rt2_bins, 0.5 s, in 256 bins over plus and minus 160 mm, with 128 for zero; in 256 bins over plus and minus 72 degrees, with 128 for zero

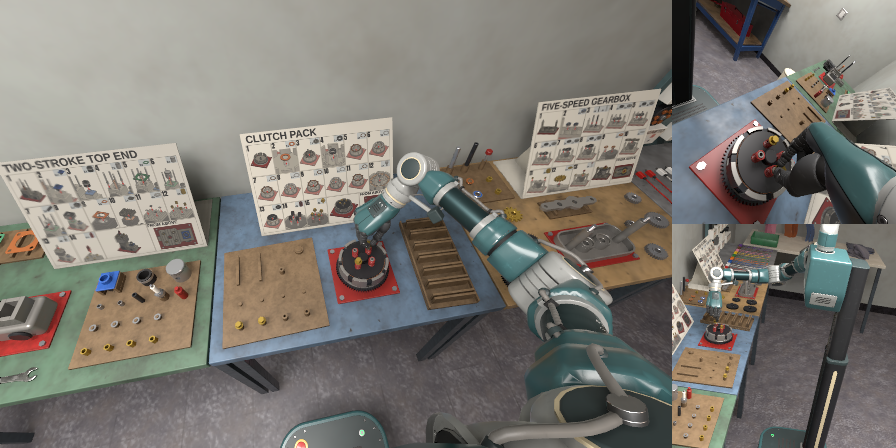R 503 -180 911, 1 -1 -100, -23 97 -1, 0, tips 16 39 124, 16 55 124, 7 45 63, -10 43 57, -22 42 51. Base. Head -11 53. Camera 126 -19 1527, 59 -11 -80, -19 -98 0

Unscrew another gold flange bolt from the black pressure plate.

0 128 128 127 128 128 128 255 129 129 128 128 128 128 128 128 128 128 128 128 128 128 128 128 128 128 128 128
